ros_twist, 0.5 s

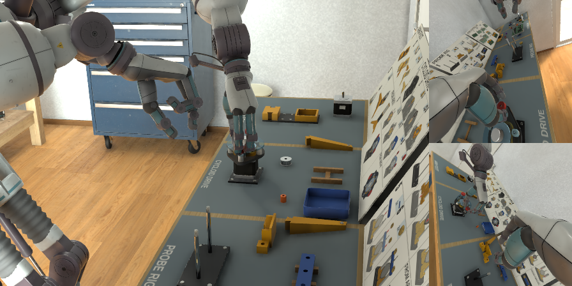R 615 -334 258, 32 -6 -95, 73 65 20, 11, tips 22 36 153, 23 81 155, 9 54 92. L 679 -67 116, -1 0 -100, -49 87 0, 27, tips 22 -34 153, 34 -81 155, 9 -82 154. Base. Camera 950 -1467 691, -21 90 -37, 98 22 -4

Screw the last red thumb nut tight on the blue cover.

right_twist: {linear: {x: 0.000, y: 0.000, z: 0.000}, angular: {x: 0.00, y: 0.00, z: 0.00}}
right_gripper: {position: 0.012}
right_thumb: {thumb_x: 0.000, thumb_y: 0.000, thumb_z: 0.000}
right_index: {index_x: 0.000, index_y: 0.000, index_z: 0.000}
right_middle: {middle_x: 0.000, middle_y: 0.000, middle_z: 0.000}
left_twist: {linear: {x: -0.001, y: 0.001, z: -0.001}, angular: {x: 0.00, y: 0.01, z: 0.26}}
left_gripper: {position: 0.026}
left_thumb: {thumb_x: 0.000, thumb_y: 0.000, thumb_z: 0.000}
left_index: {index_x: 0.000, index_y: 0.000, index_z: 0.000}
left_middle: {middle_x: 0.000, middle_y: 0.000, middle_z: 0.000}
cmd_vel: {linear: {x: 0.000, y: 0.000}, angular: {z: 0.000}}
